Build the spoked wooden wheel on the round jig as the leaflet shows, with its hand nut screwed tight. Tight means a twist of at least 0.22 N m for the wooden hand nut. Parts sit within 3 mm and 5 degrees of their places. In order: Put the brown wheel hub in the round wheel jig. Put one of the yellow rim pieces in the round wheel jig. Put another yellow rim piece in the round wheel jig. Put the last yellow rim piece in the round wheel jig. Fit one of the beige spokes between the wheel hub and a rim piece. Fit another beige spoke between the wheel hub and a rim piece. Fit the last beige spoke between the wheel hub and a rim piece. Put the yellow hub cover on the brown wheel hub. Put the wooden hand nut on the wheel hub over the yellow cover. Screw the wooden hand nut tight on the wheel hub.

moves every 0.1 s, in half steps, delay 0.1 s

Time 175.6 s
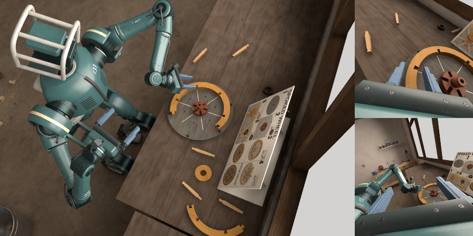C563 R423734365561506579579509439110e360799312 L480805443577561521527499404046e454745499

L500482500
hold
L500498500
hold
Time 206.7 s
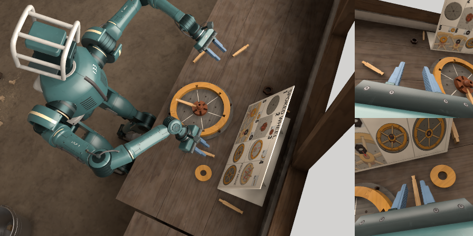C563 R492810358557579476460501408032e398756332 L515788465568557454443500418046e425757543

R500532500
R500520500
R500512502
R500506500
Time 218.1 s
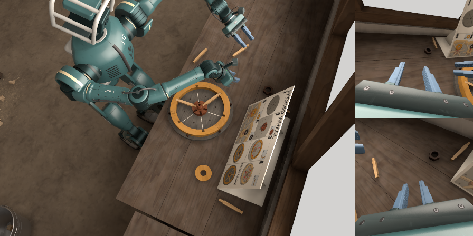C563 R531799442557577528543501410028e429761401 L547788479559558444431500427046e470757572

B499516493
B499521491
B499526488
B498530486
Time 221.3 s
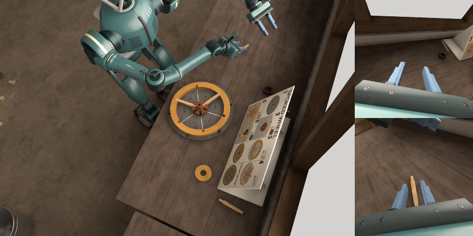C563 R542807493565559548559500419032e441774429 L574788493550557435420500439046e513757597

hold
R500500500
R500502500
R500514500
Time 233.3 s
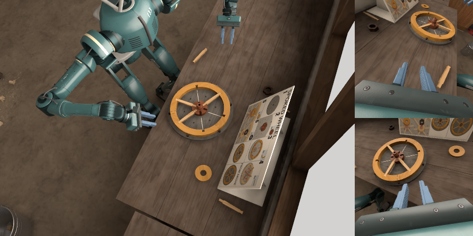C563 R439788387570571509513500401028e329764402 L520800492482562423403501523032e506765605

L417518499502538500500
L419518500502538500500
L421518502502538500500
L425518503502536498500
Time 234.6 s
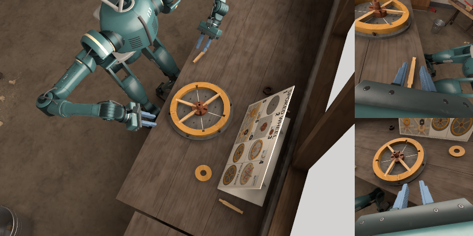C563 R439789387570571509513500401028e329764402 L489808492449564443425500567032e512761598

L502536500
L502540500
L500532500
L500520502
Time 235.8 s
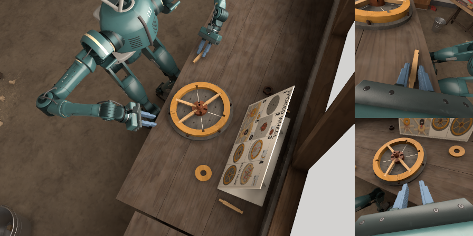C563 R439789387570571509513500401028e329764402 L489818492449564442425500566019e514762596

hold
hold
L500498500
L500488500
L500476500
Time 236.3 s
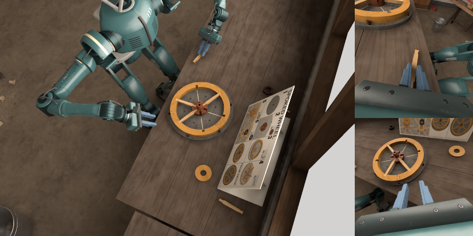C563 R439789387570571509513500401028e329764402 L489818492449564442425500566013e514762596

L500462500
L500456500
L500466500
L500480500
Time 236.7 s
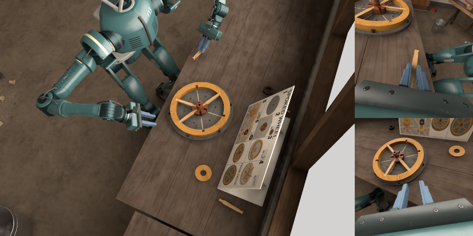C563 R439789387570571509513500401028e329764402 L489810492449564443425500566013e512762598

hold
hold
hold
L500490486500498500500
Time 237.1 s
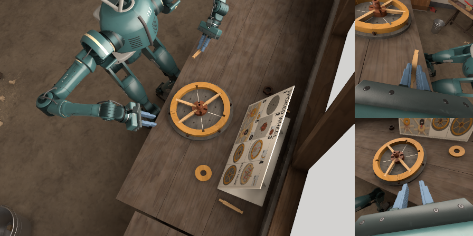C563 R439789387570571509513500401028e329764402 L489808492449564442425500567013e512762598

L499478469500494500500
L495468451500486500500
L492464436500480500500
L485470429500472500500e529458444
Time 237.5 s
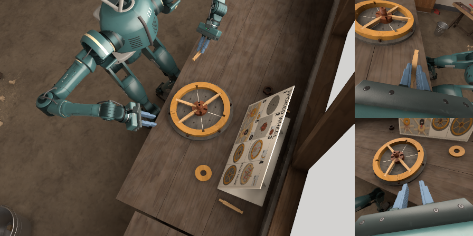C563 R439789387570571509513500401028e329764402 L488803485453564439421500561013e515759594

L480482430500468500500
L479492438500468498500
L478498444500470498500
L481500440498472500500e521464426
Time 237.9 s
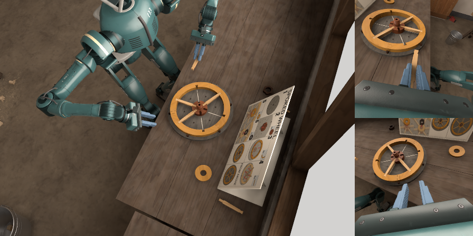C563 R439788387570571509513500401028e329764402 L484800470468565431409500542013e521749581

L489500425498474502500e523486406
R500500500 L498498409500476502500e522496394
L506498398500478500500e515500387
L510498394498480500500e507500392
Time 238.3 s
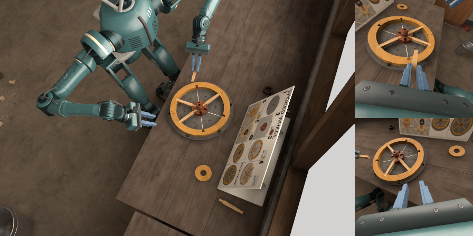C563 R439789387570571509513500401028e329763402 L481800453480565426403500525013e526744561

L513498393498482500500
L513500393500480500500
L513500393500480500500
L514500395498482500500e476504405
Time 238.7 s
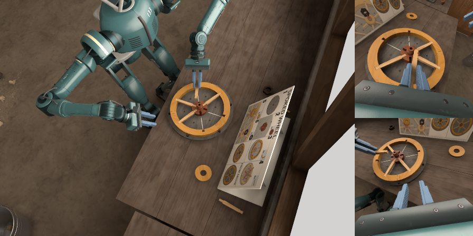C563 R439788387570571509513500401028e329763402 L483799429490565424401499512013e526744537

L514500395500482500500
L514502397500480500500
L511506403500480500500
L510510421500484500500
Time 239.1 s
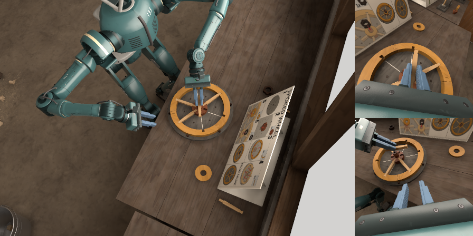C563 R439788387570571509513500401028e329763402 L485800406500565424400499499013e519746516

L507512444500488500500
L505512468500492500500
L506506487
hold
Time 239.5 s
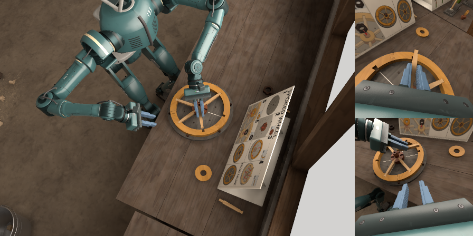C563 R439788387570571509513500401028e329763402 L485802396506565424400499491013e513749505

hold
hold
hold
L500510500498498500500
L500518500
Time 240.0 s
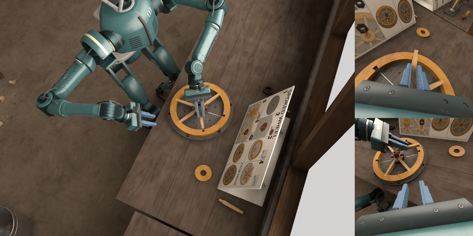C563 R439788387570571509513500401028e329763402 L486802396506565424400499491013e513749504

L500526500e499508496
L500528500
L500524500
L500518500
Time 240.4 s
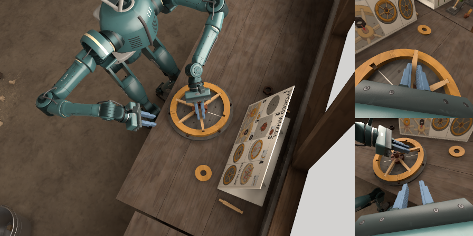C563 R439788387570571509513500401028e329763402 L486808396507564423400499490013e513752504

L500510500
L500506500
hold
L500502502
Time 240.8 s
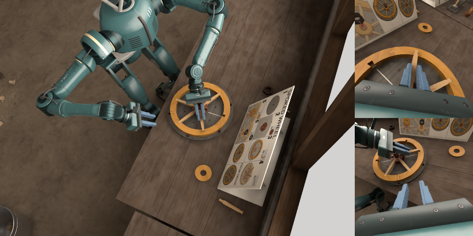C563 R439788387570571509513500401028e329763402 L486810396507564423400499490013e513754503

hold
L498502500
L498502498
L500502498
hold
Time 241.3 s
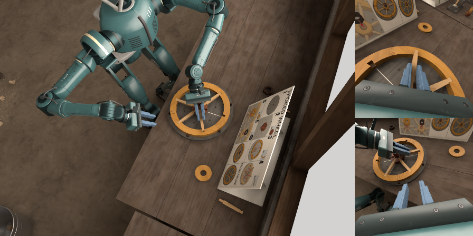C563 R439788387570571509513500401028e329763402 L486810396507564424400499490013e513754503

L502504500
hold
L500504502
L500506502
L498506500
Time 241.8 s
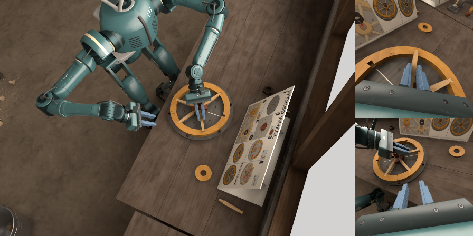C563 R439788387570571509513500401028e329763402 L486810396507564423400499491013e513754504

L500510500
L500508500
L500510500
L500510500
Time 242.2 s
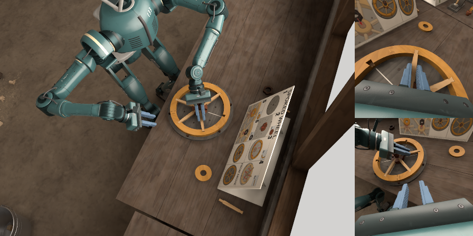C563 R439788387570571509513500401028e329763402 L486812396507564423400499491013e513755503

L500510500
hold
hold
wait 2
L500504500500500500516
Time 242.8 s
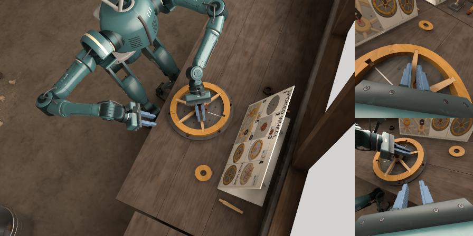C563 R439788387570571509513500401028e329763402 L486813396507564423400499491013e513756503

hold
hold
hold
L500492500
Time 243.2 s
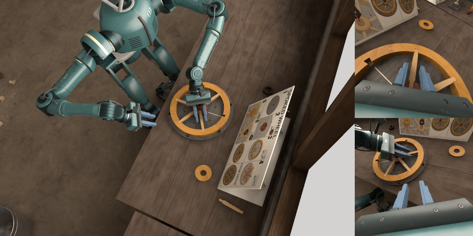C563 R439788387570571509513500401028e329763402 L486814396507564423400499491029e513757503

L500478500
L500458500
L500440500e497456506
L500440500
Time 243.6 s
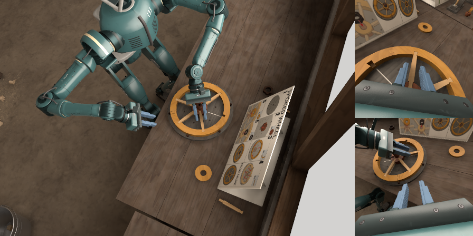C563 R439788387570571509513500401028e329763402 L486809396507564423400499491029e513754504

L500460500
L500482500
hold
hold
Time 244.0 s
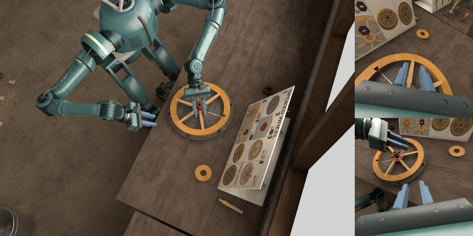C563 R439788387570571509513500401028e329763402 L486800396507564423400499491029e513748505

hold
L516502504500498500516
L534504513500494500500
L559506527498488500500
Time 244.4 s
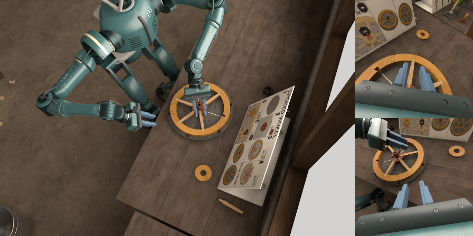C563 R439788387570571509513500401028e329763402 L487800396507564423400499490033e513748505

L577506540498482500500e528500545
L590506548498480500500e530500553
L593504553498478500500e531504559
L595508555498478500500e529506561
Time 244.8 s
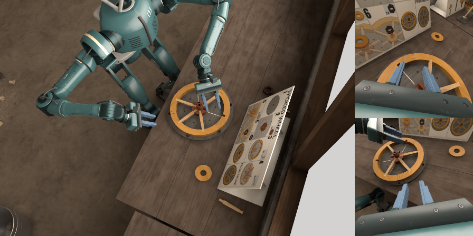C563 R439788387570571509513500401028e329763402 L503801404516563424402499478045e519748514

L595508555498480500500e524506556
L595506553498478500500e521508558
L595504553498478500500e518510553
L595506553498478498500e515508549
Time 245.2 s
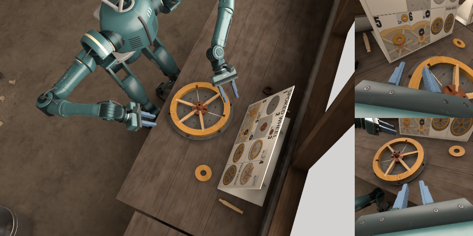C563 R439788387570571509513500401028e329763402 L524802416529561427407499463045e524750527

L596506549498478498500e511508544
L593506526498480498500e505510519
L593508502498482500500e500510490
L589508473498486500500e494512463
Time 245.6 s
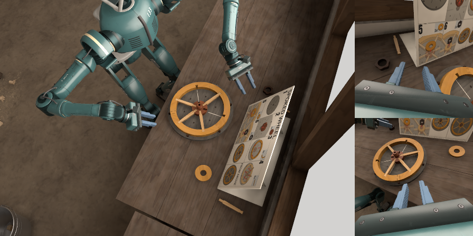C563 R439788387570571509513500401028e329763402 L545803425541560431414499448045e527752535

L588508455498488498500e487516441
L583510450498490498500e482522431
L576514453498492498500e478526432
L558512464e480524444
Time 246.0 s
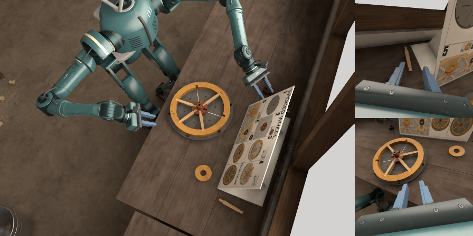C563 R439789387570571509513500401028e329763402 L564806416547559435420499441045e524755524

L536510477
L516504488500500500500
hold
L500498498
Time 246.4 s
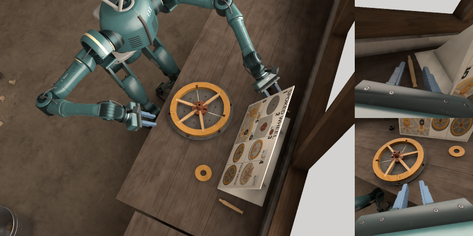C563 R439788387570571509513500401028e329763402 L573808411549559436421499439045e521760516

hold
L500502500
L500514498
L500528500
L500538500
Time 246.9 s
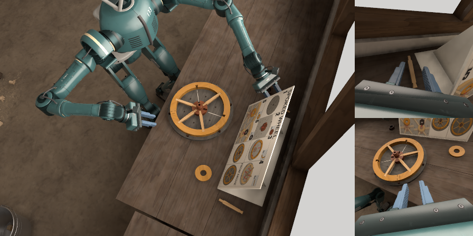C563 R439788387570571509513500401028e329763402 L573809411549559435421499439045e521760515

L500540500
L500532500
L500520500
L500510500
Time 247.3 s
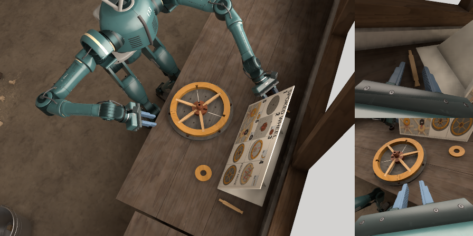C563 R439788387570571509513500401028e329763402 L573817411549559435421499439045e520765514

L500506500
hold
hold
L500500500500500500460
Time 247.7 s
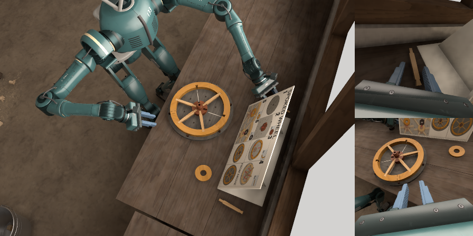C563 R439788387570571509513500401028e329763402 L573819411549559435421499439045e520766514

L500500500500500500460
L500500500500500500460
hold
hold
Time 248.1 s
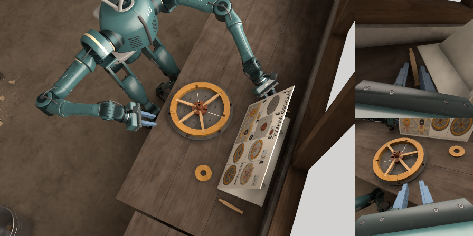C563 R439788387570571509513500401028e329763402 L573819411549559435421499439022e520766514

hold
L500498500
L500490500
L500476500
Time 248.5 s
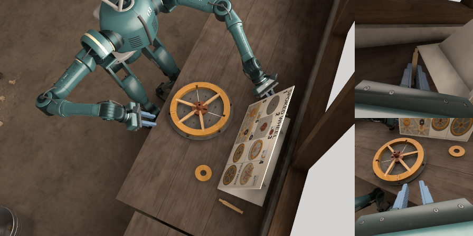C563 R439788387570571509513500401028e329763402 L573818411549559436421499439011e520765514

L500462500
L500456500
L500466500
L500480500
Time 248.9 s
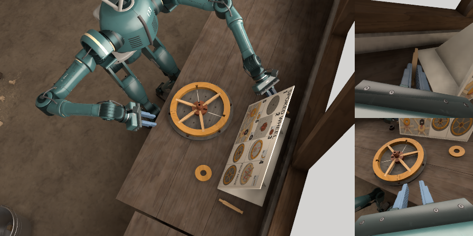C563 R439788387570571509513500401028e329763402 L573811411549559435421499439011e521762515

L500492500
hold
hold
hold
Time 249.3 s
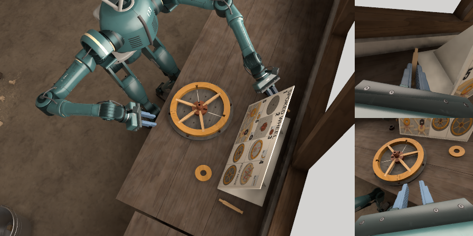C563 R439788387570571509513500401028e329763402 L573809411549559436421499439011e521760516

L485498508
L467496517e512478530
L443492532500502500500e517468545
L423492543500504500500
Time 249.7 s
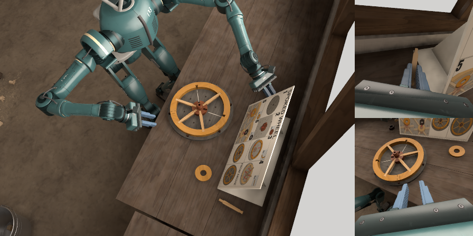C563 R439788387570571509513500401028e329763402 L568808413549558435421499439011e522758519

L409492553502506500500
L402492556502510500500
L399492553500512500500
L397494549500514500500e508490552
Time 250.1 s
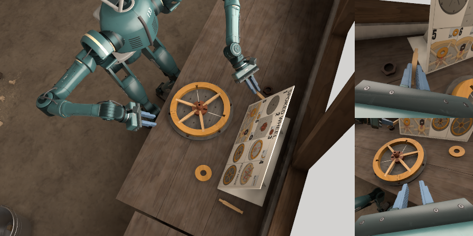C563 R439788387570571509513500401028e329764402 L548806425546558433417500444011e527754533

L394494534502518500500e504486537
L387494521502524500500e501492518
L385496509500528500500e501496508
L382496502500532500500e500494500
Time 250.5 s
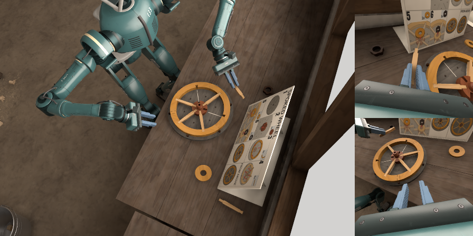C563 R439788387570571509513500401028e329763402 L524804432535558427410500457011e528752541

L379494499500532500500e498496488
L381494500500532500500e495494479
L387496501500530500500e497494479
L396496502500528500500e496498475
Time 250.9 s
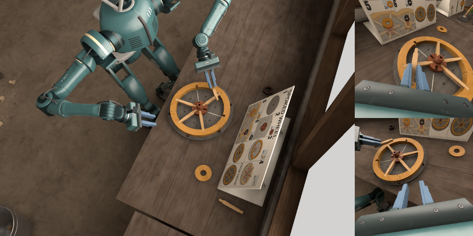C563 R439789387570571509513500401028e329763402 L498803433517558420402501479011e527751539

L420496504500520500500e495498477
L447496504500512500500e497498483
L475498502500506500500e499500494
Le500498500
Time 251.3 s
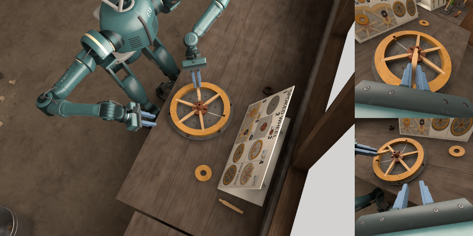C563 R439789387570571509513500401028e329763402 L483802434507558419400501492011e526750535

hold
hold
L500510500500502500500
L498518500
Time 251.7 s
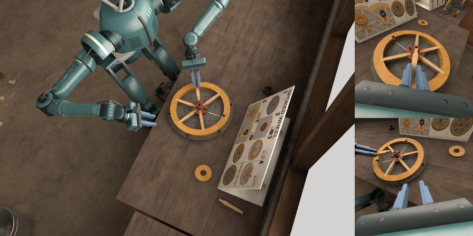C563 R439788387570571509513500401028e329763402 L483802434506558419400501493011e526750534

L498526500
L500530500
L500524500
L500516500
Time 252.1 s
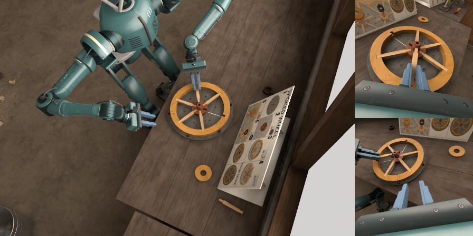C563 R439788387570571509513500401028e329763402 L483808434506558419400501493011e527754534

L500510500
L502508500
hold
L500502502e500494500
